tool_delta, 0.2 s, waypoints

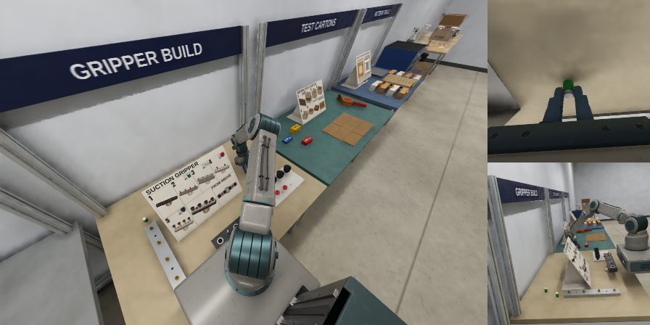R 23 789 668, 23 94 -25, 74 0 67, 16. Base. Camera 827, 0 73 68, 100 0 0

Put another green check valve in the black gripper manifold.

R486500467500500500484 B500500500
